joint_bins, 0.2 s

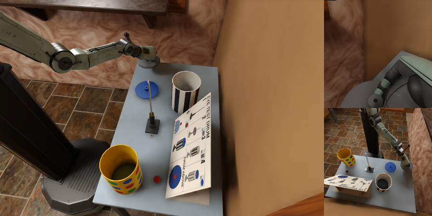R joints -61 23 53 -3 -30 48, 388 624 881, -21 45 -87, 91 42 0, 12, tips 19 34 148, 21 77 150, 8 54 76, -14 52 68. Torso joints 830. Camera 760 -339 1715, -17 57 -80, 96 27 -1

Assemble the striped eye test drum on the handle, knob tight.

128 129 126 127 129 129 0 128 128 128 128 128 128 128 128 128 128 128 128 133
